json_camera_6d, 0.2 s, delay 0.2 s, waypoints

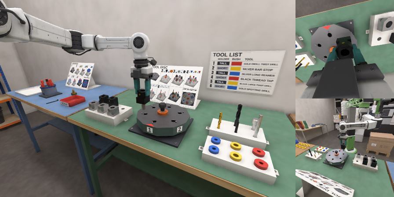R -25 -31 664, 4 93 36, -86 -16 49, 48. Base. Camera 415, -4 -93 -36
{"arm": {"position": [-0.025, -0.031, 0.664], "rotation": [-0.517, 0.323, -0.792, -0.855, -0.156, 0.494], "gripper": 0.048}, "base": [0.000, 0.000, 0.000]}

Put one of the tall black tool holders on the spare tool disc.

{"arm": {"position": [0.008, -0.016, 0.631], "rotation": [-0.506, 0.326, -0.799, -0.861, -0.144, 0.487], "gripper": 0.038}, "base": [0.000, 0.000, 0.000]}
